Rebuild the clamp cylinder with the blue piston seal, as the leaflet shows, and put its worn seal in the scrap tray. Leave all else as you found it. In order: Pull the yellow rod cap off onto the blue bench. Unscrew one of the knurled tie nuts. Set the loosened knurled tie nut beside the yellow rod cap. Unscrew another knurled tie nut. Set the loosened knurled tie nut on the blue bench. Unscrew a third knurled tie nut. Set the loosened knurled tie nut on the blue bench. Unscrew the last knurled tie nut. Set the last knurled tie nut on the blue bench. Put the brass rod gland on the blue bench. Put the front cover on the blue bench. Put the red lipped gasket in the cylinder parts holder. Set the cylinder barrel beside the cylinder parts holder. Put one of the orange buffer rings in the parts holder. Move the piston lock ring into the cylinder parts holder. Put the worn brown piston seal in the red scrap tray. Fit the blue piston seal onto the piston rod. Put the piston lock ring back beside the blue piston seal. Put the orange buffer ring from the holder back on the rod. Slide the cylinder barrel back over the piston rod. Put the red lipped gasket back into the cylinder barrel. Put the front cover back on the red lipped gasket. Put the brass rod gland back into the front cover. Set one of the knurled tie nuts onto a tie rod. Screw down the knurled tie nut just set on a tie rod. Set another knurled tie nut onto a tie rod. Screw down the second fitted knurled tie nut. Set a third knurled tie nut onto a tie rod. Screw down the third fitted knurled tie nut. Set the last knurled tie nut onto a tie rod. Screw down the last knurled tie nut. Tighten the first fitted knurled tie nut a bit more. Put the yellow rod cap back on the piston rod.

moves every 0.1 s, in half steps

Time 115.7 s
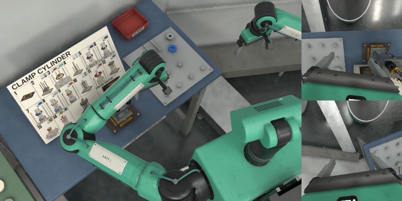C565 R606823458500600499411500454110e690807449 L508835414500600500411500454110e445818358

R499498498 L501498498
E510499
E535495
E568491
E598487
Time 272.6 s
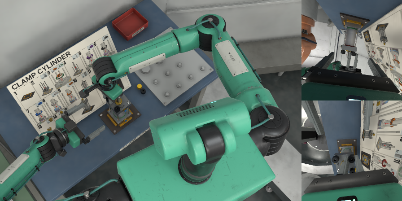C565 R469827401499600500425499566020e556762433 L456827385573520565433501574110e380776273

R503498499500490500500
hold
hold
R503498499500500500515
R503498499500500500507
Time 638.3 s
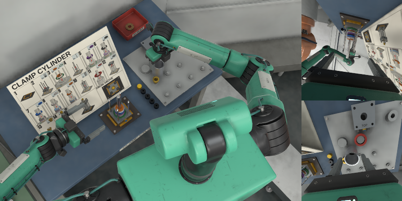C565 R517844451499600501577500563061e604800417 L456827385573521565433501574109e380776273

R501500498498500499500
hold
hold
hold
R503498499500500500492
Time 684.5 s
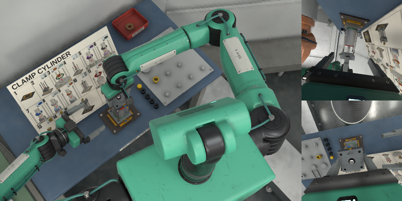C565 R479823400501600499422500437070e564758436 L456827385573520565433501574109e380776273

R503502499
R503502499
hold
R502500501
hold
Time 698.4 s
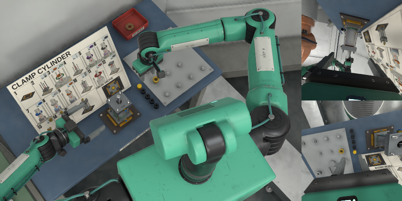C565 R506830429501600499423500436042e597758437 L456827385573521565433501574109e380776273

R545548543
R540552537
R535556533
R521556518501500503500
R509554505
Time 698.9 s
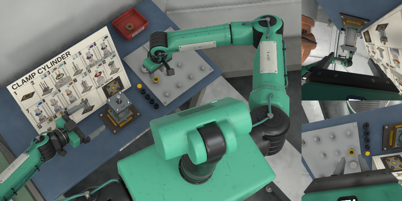C565 R515844439500600499423499436042e605764435 L456827385573521565433501574109e380776273

R503542499
R501526496500500500500
R503510497
R503502499
hold
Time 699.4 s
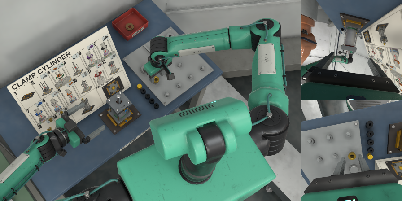C565 R515851439500600499423499436042e604767434 L456827385573521565433501574109e380776273

R501498498
hold
hold
R501498498
R499498497
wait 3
R503500499
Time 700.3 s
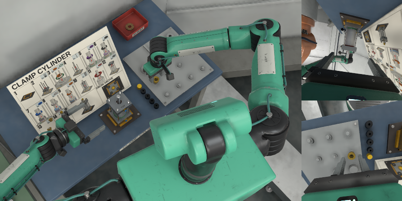C565 R515851438500600499423499436042e604767434 L456827385573521565433501574109e380776273

hold
R502504501
R502506501
R503508499
R503508499
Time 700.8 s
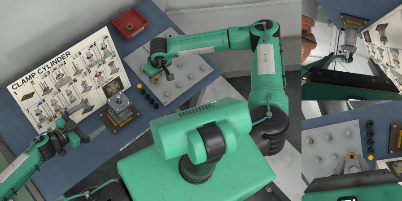C565 R515853439500600499423499436042e604768434 L456827385573521565433501574109e380776273

R500510500
R500510500
R501508498
R501506498
R501504498
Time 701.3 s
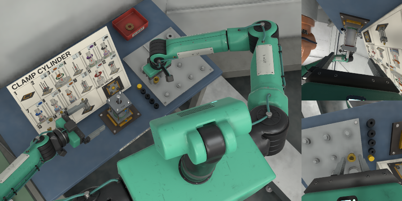C565 R515855439500600499423499436042e603769434 L456827385573521565433501574109e380776273

hold
R503500499
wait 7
R503500499501500498500
R503500497
hold
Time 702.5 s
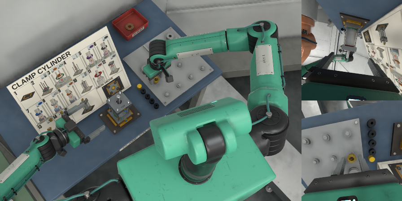C565 R515856438501600499423500436042e603769434 L456827385573521565433501574109e380776273

hold
R503498499
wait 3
R501498498500500500495
hold
R503498499500500500495
hold
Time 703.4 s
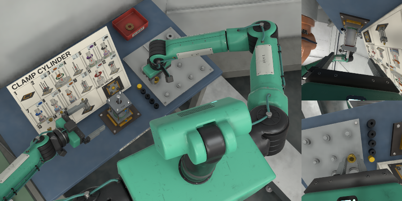C565 R515856438501600499423500436031e603769434 L456827385573521565433501574109e380776273

R503498499502500501495
hold
R501498498500500500495
hold
R500498500500500500495
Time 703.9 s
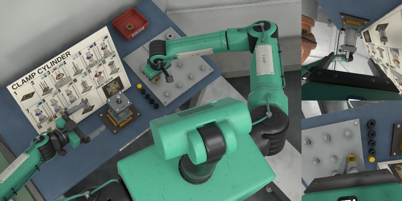C565 R515856438501600500423500436027e603769434 L456827385573521565433501574109e380776273

R502498501500500500504
R503498499
hold
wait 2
R503488499
R503476499
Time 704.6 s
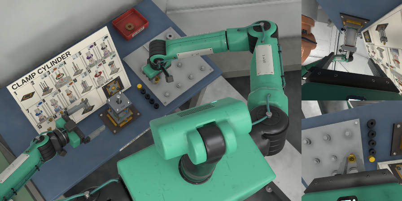C565 R515855438501600500423500436027e603769434 L456827385573521565433501574109e380776273

R503458499
R501444498
R501432498e508464507
R504426495e508462507
R502424494e508464507
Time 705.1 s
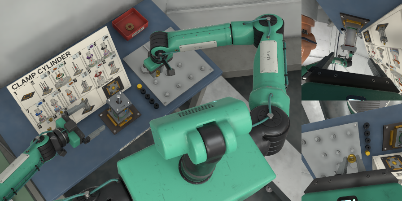C565 R515840438501600500423500436027e605761435 L456827385573520565433501574109e380776273

R497426490e503468505
R486430485e492472506
R478434478e480474508
R467444466
R461450459
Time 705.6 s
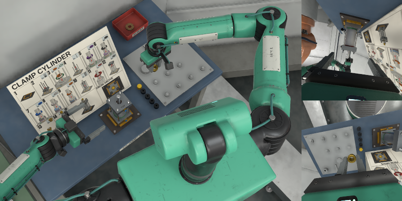C565 R511823434501600500423500436027e603754437 L456827385573521565433501574109e380776273

R459454452
R458458450
R458458450
R458460450
R457464445
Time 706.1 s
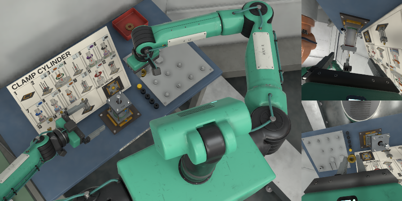C565 R499812421501600500423501436027e590750439 L456827385573521565433501574109e380776273

R456470443499500502500
R453480444
R451486445
R449492445
R448496447
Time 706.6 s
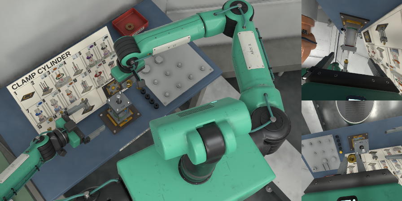C565 R486807406500600500423500437027e573749439 L456827385573521565433501574109e380776273

R458506454
R471512467
R487516483
R497516495
R502510501
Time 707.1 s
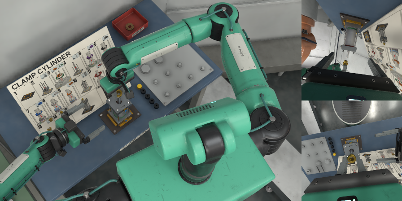C565 R479811399500600500423500437027e564752437 L456827385573520565433501574109e380776273

hold
hold
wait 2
R504498499
hold
R504498499
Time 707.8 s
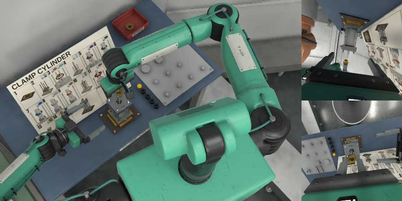C565 R479811400500600500423500436027e564752437 L456827385573520565433501574109e380776273

R504498499
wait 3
R503500499
hold
R501502498
R500502500
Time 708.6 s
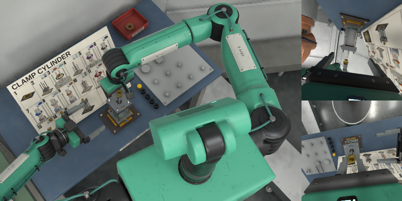C565 R479812400500600499423500436027e564752437 L456827385573520565433501574109e380776273

R500502500
R502502501
R502502501
R502502501
R502502501
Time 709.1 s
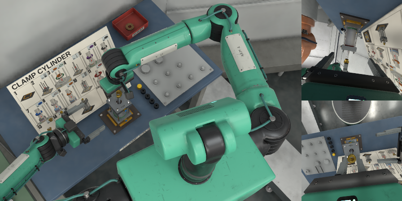C565 R478813400500600499423500436027e564753437 L456827385573520565433501574109e380776273

R503502499
hold
R503500499
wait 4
R504498499
R504500499
R504502499
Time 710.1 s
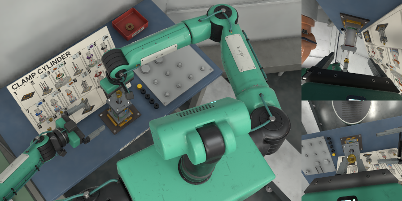C565 R479813400500600499423500436027e564753437 L456827385573520565433501574109e380776273

hold
R503500499
R503500499
R503502499
R503504499
hold
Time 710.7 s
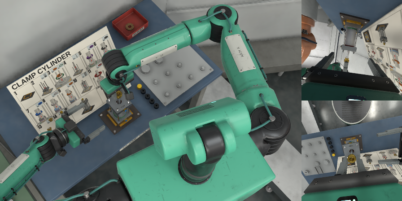C565 R479815400500600500423500436027e564754437 L456827385573520565433501574109e380776273

R503502499
hold
R503502499e498496499
hold
R503500499
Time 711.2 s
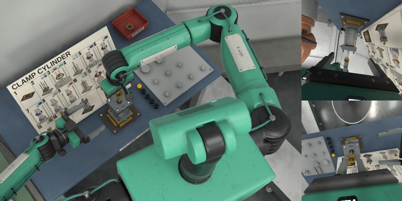C565 R478815400500600500423500436027e564753437 L456827385573520565433501574109e380776273

R503502499
hold
R503502499
R503502499
R503504499
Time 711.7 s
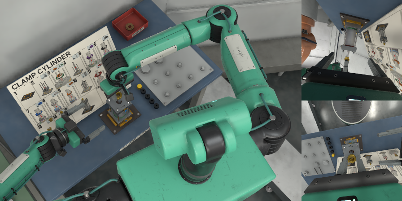C565 R478816400500600499423500436027e564754436 L456827385573520565433501574109e380776273

R503504499
R502506501
R502506501
R504508499
R504508499
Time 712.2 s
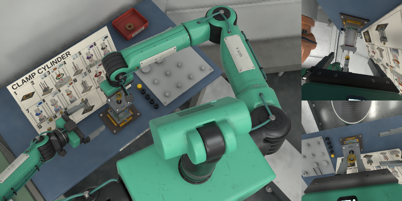C565 R478818400500600499423500436027e564755436 L456827385573520565433501574109e380776273

R504508499
R503508499
R503508499
R503508499
R503508499
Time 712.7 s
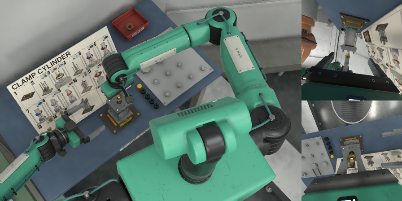C565 R478821400500600500423500436027e564756436 L456827385573520565433501574109e380776273

R503508499
R504508499
R504508499
R503508499
R503506499
